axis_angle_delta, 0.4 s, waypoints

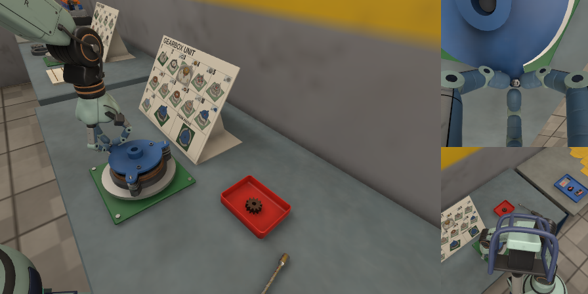R 237 257 86, 0 0 -100, -100 -6 0, 14, tips 0 -15 132, 13 8 133, -13 7 133. Base. Camera 350 -281 465, 28 73 -62, 94 -33 3

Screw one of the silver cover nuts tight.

position: -0.1 -0.1 -0.1; rotation: 0.00 -0.01 1.00 1.6; gripper: 0.5; thumb: 0.0 0.5 0.1; index: -0.4 -0.3 0.0; middle: 0.5 -0.2 0.0
